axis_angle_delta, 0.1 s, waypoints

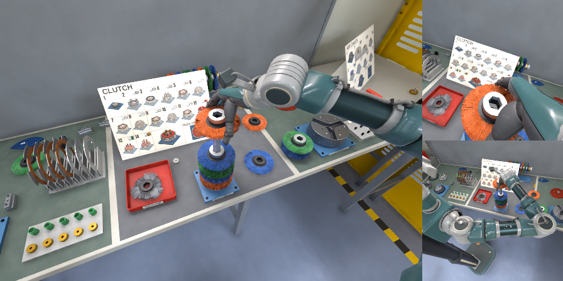R 520 -47 317, -9 38 -92, 97 23 0, 96, tips 14 -21 118, 22 114 120, 4 110 122, -13 107 121, -28 104 102. Base. Head -3 49. Camera 132 -9 692, 66 -4 -75, -6 -100 0

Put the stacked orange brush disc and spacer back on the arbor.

position: 0.2 0.2 -2.0; thumb: -0.1 0.7 0.2; index: -0.1 -1.4 0.5; middle: 0.0 -0.3 0.0; ring: 0.0 -0.2 0.1; little: 0.0 0.0 0.0
base: 0.0 0.0 0.0
